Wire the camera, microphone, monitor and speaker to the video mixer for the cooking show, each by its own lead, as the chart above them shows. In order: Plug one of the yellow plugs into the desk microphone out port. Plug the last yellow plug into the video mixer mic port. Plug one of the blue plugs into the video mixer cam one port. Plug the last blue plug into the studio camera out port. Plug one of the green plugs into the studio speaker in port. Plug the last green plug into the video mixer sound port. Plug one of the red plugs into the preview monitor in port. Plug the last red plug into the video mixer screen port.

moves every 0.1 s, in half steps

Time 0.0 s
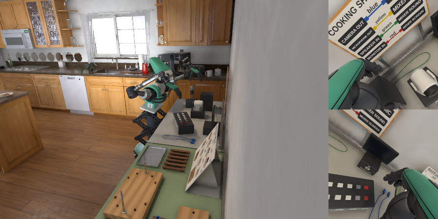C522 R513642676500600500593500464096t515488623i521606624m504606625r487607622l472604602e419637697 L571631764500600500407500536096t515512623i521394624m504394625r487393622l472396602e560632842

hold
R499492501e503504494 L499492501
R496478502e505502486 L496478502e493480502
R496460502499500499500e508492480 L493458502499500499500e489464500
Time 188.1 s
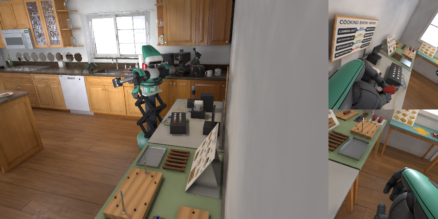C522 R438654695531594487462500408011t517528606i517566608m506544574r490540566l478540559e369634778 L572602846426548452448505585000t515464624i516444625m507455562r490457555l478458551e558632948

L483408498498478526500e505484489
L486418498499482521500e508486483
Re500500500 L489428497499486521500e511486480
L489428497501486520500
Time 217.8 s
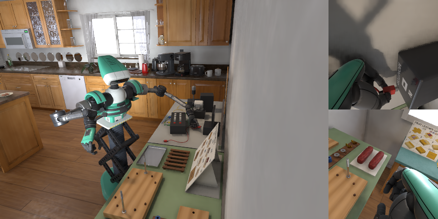C522 R402654488533594493478500402011t517528606i517566608m506544574r490540566l478540559e320633559 L566712664529503404495400496000t515464624i516443625m507455562r490457555l478458551e483652748

L507498498498496526500
L513498495498496526500
L515500495499498516500
L515500495
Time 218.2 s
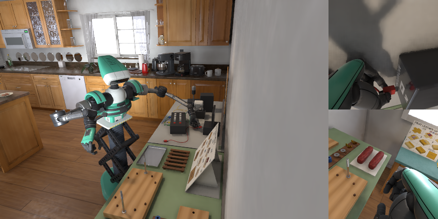C522 R402654488533594493478500402011t517528606i517566608m506544574r490540566l478540559e320633559 L568712663530506405510401497000t515464624i516443625m507455562r490457555l478458551e485652744

L511500497
L508500497
L507500498
hold
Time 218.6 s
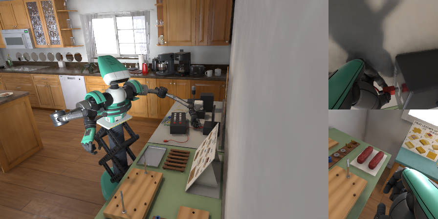C522 R402654488533594493478500402011t517528606i517566608m506544574r490540566l478540559e320633558 L570712663530506405511401497000t514464624i516443625m507455562r490457555l478458551e486653742

L503498500
hold
hold
hold
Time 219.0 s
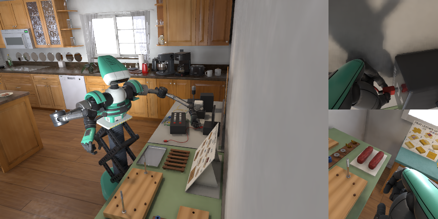C522 R402654488533594493478500402011t517528606i517566608m506544574r490540566l478540559e320633559 L570712663530506405511401497000t514464624i516443625m507455562r490457555l478458551e486653742

L504498498508500500500
L507496498514498502500
L507498498497500509500t506476491
L508502497479500513500
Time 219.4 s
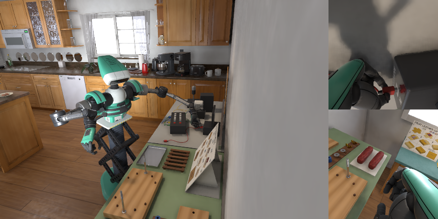C522 R402654488533594493478500402011t517528606i517566608m506544574r490540566l478540559e320633558 L571712663530510405513401493000t513464624i516443626m507455562r490457555l478458551e487653740

L510502498488500510500
L510498498506498505500
L517496497513498510500
L522496494510500518500
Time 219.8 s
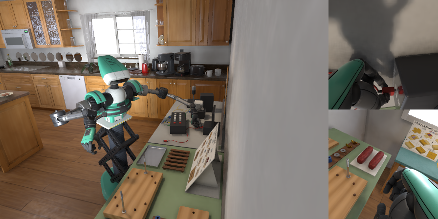C522 R402654488533594492478500402011t517528606i517566608m506544574r490540566l478540559e320633558 L572712663529511405520402495000t511463624i516443626m507455562r490457555l478458551e488654737

L522498494506500514500
Lt511479492
L513500493
L510500493500498500500
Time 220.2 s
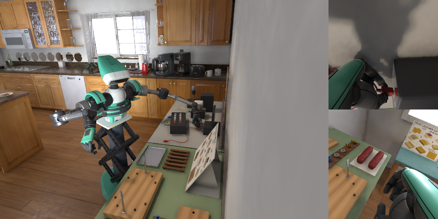C522 R402654488533594493478500402011t517528606i517566608m506544574r490540566l478540559e320633558 L573712663528515405526404492000t509461623i516442626m507455562r490457555l478458551e490654732

hold
Lt513479492
L510500493500496500500
L507498490502488507500
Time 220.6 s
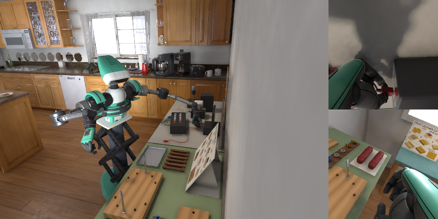C522 R401654489533594492478500402011t517528606i517566608m506544574r490540566l478540559e320633558 L573712663529516406527404492000t510461623i516442626m507455562r490457555l478458551e490654733

L503496489502480513500
L504496487503478514500t514479491
L505498489505480513500
L508498491503486508500
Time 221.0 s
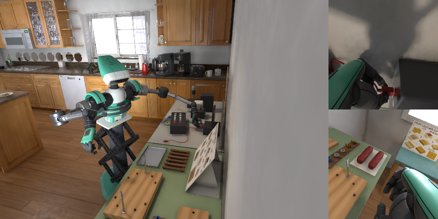C522 R402654488533594493478500402011t517528606i517566608m506544574r490540566l478540559e320633558 L573711662540522411537407494000t511462623i516442626m507455562r490457555l478458551e489651735

L511500494
L511500494
hold
Lt515479492i505525489
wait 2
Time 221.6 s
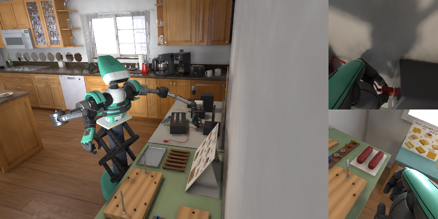C522 R401654488533594492478500402011t517528606i517566608m506544574r490540566l478540559e320633559 L573711662540522411538408494000t511462623i516442626m507455562r490457555l478458551e489651735

L501500496
L491500497
L489500500
L489500500
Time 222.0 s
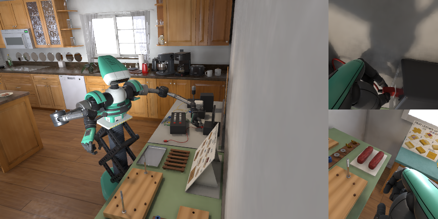C522 R402654488533594493478500402011t517528606i517566608m506544574r490540566l478540559e320633558 L572711662541521411537407495000t514464624i516443626m507455562r490457555l478458551e489650738

hold
Lt512476490
hold
hold
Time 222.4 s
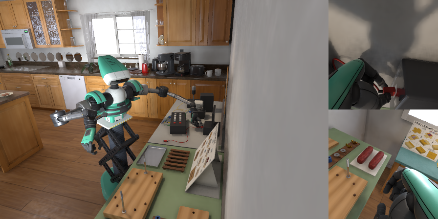C522 R402654488533594493478500402011t517528606i517566608m506544574r490540566l478540559e320633558 L572710662541521412537407495000t514464624i516443626m507455562r490457555l478458551e489650738

L496502499t506487496i502512496
L499502499t499500500i500501500
Lt500501500i500499500
L497500503t501501500i500499500
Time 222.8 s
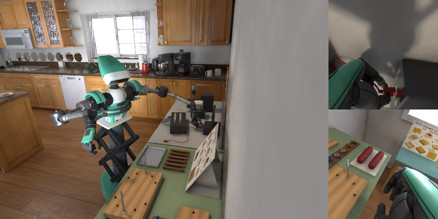C522 R402654488533594493478500402011t517528606i517566608m506544574r490540566l478540559e320633559 L572711662541522411538407495003t513466625i516442626m507455562r490457555l478458551e489650738

L487496523t501502500i499498500
L476488543500504500500t501502500i500498500e484478546
L473476546501518490500t501506500i499493499m500501504r500502504l500501503
L478468535502534480500t501505499i500494499
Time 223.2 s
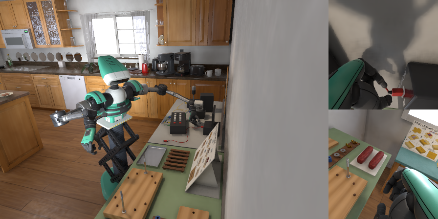C522 R402654488533594493478500402011t517528606i517566608m506544574r490540566l478540559e320634558 L567707669535521409533406491009t515471625i515437625m507456565r490458558l478459552e486647745

L484466520503548470500t500503500m500501508r500502507l501502506
L488466510502554466500i500499500m500500505r500500504
L487466505500558465500r500500504l500500503
L489464503500558465500m499500502l500500502
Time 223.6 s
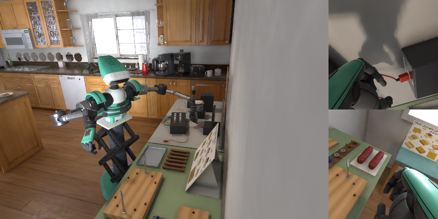C522 R402654488533594493478500402011t517528606i517566608m506544574r490540566l478540559e320634558 L563701671502518402505402483012t515472625i515434625m507456570r490459564l478460558e486646746

L489466503498558465500m499500502r500500502
L487468502498558465500m500500502
L484468502496558463500m500500502r500501501l500500501
L480466498495558465500m500500502r500501501
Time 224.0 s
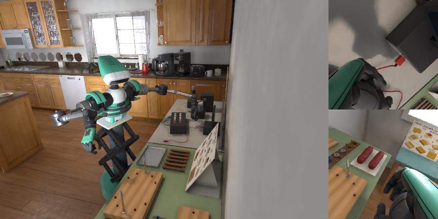C522 R402654488533594493478500402011t517528606i517566608m506544574r490540566l478540559e320634558 L559694672467519408473404489012t515472625i515434625m506457573r490460565l478461559e488647742

L476466496493558466500
L472468495492558465500
L467474497492558465500e505488491
L464476494489558465500
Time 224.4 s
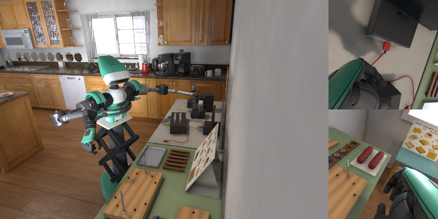C522 R402654488533594493478500402011t517528606i517566608m506544574r490540566l478540559e320634558 L552688672438527426450414510012t515472625i515434625m506457574r490460566l478461559e489645740

L462478491488558466500
L460482487488556466500
L463486487488556466500
L467490488485558466500
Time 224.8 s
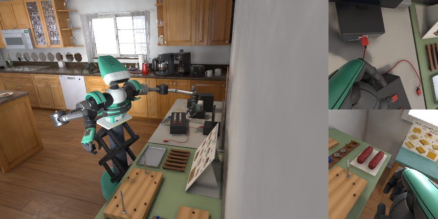C522 R402654488533594493478500402011t517528606i517566608m506544574r490540566l478540559e320634558 L543685670421539452441429540012t515472625i515434625m506457574r490460566l478461559e490645739

L471492487484558468500
L474492487484558468500
L476492488482558469500
L478494488482556469500
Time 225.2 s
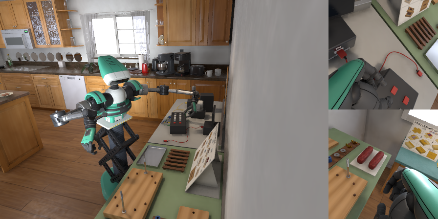C522 R402654488533594493478500402011t517528606i517566608m506544574r490540566l478540559e320634558 L538684669418553481450449570012t515472625i515434625m506457574r490460566l478461559e491645734

L476496485481556471500e508494480
L474498484479558469500
L475496482478558471500
L477496484477558472500
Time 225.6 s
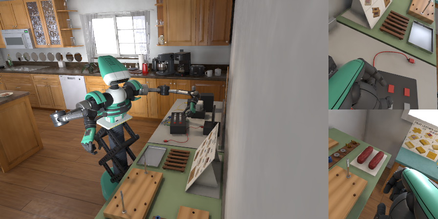C522 R402654488533594493478500402011t517528606i517566608m506544574r490540566l478540559e320634558 L533685667428569504475469592012t515472625i515434625m506457574r490460566l478461559e492645731

L477494484477558472500
L474496484477558472500
L474496484477556475500
L476496485475556477500
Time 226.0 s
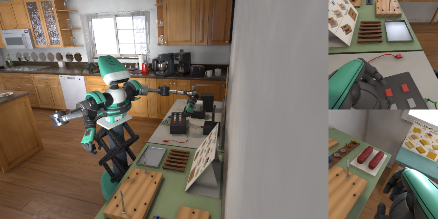C522 R402654488533594493478500402011t517528606i517566608m506544574r490540566l478540559e320634558 L529684664447583517511487599012t515472625i515434625m506457574r490460566l478461559e493645728

L476494485474554478500
L477494487475552479500
L481496488480544484500e501498493
L486496489484534488500e503494494
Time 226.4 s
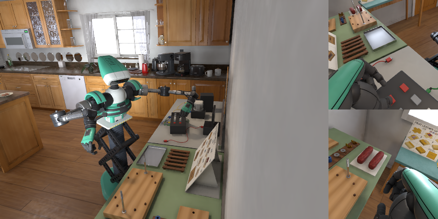C522 R402654488533594493478500402011t517528606i517566608m506544574r490540566l478540559e320634558 L526684661465592518543499590012t515472625i515434625m506457574r490460566l478461559e493646726

L491496495490518493500
hold
L500498500500500500500
L500500500
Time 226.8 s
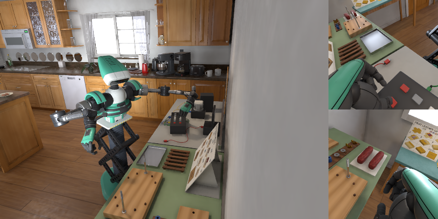C522 R402654488533594493478500402011t517528606i517566608m506544574r490540566l478540559e320634558 L525683660468593517548500588012t515472625i515434625m506457574r490460566l478461559e493645727

hold
Lt500504501i499494502
Lt500516502i499481502
Lt500529501i499470500
Lt501533498i501469497
